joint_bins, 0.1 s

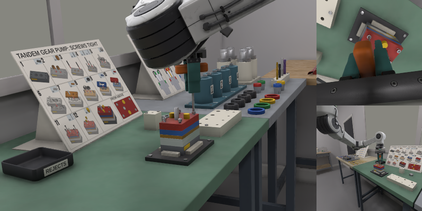R joints -16 64 83 113 -68 -106 -107, 621 -262 996, 0 0 -100, -26 97 0, 21. Torso joints 502. Base. Camera 612 724 1169, 10 -97 -21, -99 -8 -6

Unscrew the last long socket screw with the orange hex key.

129 123 123 128 132 122 87 0 128 128 128 128
